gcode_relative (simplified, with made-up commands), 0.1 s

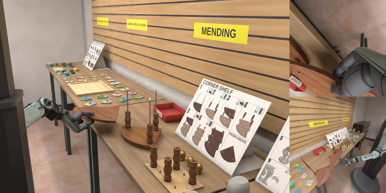R 487 -302 76, 55 -83 8, 10 -3 -99, 5, tips 19 41 148, 31 65 151, 9 66 149, -13 52 67. Base. Camera -853 -311 576, 94 -18 -29, -19 -98 0

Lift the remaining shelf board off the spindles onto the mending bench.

G91 G1 X0.3 Y-0.1 Z-13.8 A0.0 B0.0 C0.0 S0.0
